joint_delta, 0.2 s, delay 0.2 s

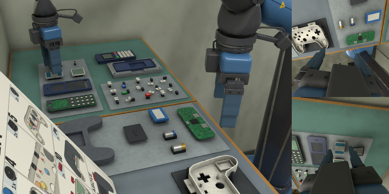R joints 20 38 48 0 -86 -14, 612 -406 41, 0 1 -100, -11 -99 -1, 53. L joints -14 13 100 0 -113 -31, 494 116 111, 0 0 -100, -71 -71 0, 94. Torso joints 777. Camera 959 420 448, -56 -65 -51, -76 65 1

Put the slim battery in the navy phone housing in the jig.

R499501492498508345507 L500500501500500500500
